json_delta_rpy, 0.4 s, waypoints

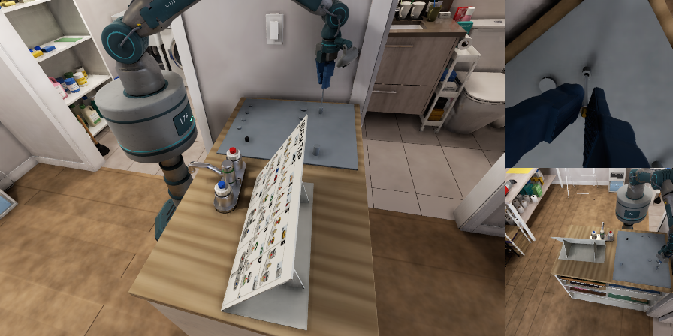R 714 214 145, 0 -1 -100, 61 -79 1, 7. Base. Camera 694 -761 615, -23 68 -70, 97 24 -8

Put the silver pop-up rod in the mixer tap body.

{"arm": {"position": {"x": -84.6, "y": -121.2, "z": 4.4}, "rotation": {"roll": 0.3, "pitch": 0.4, "yaw": 0.0}, "grip": 0.01}, "base": {"forward": 0.0, "left": 0.1, "turn_left": 0.0}}
